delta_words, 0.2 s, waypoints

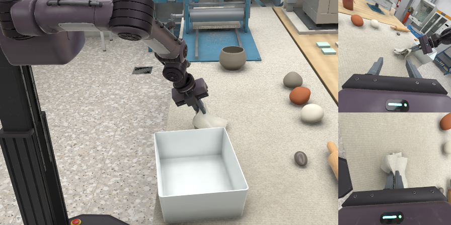R 81 633 1173, 40 87 28, 92 -38 -12, 4. L 23 559 1433, 58 37 -73, -62 -38 -68, 65. Camera 721, -2 48 88, 100 5 0

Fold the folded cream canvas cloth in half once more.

R left 13 down 13 away 1 tipnear 1 tipright 6 close 1 L left 1 down 1 tipaway 0
